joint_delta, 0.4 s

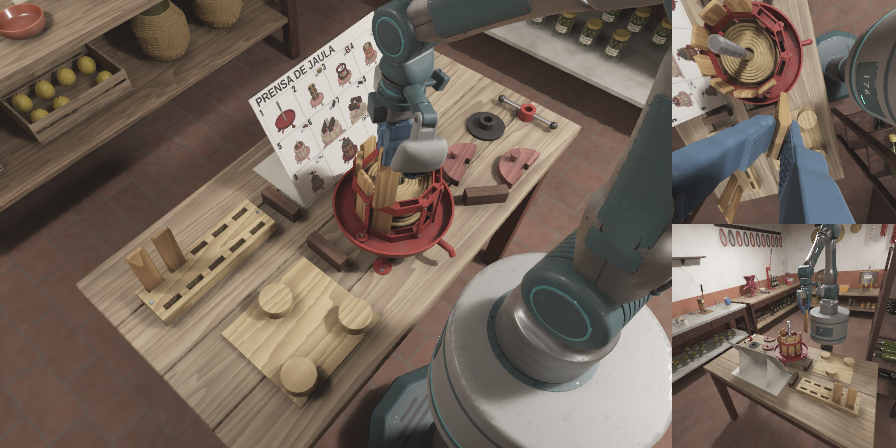R joints 12 0 131 1 48 -65, 379 -70 381, 1 1 -100, -80 61 -1, 11. Torso joints 255. Base. Camera 98 430 1029, 35 -43 -83, -79 -62 -1

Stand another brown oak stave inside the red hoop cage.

R602512526495467420489
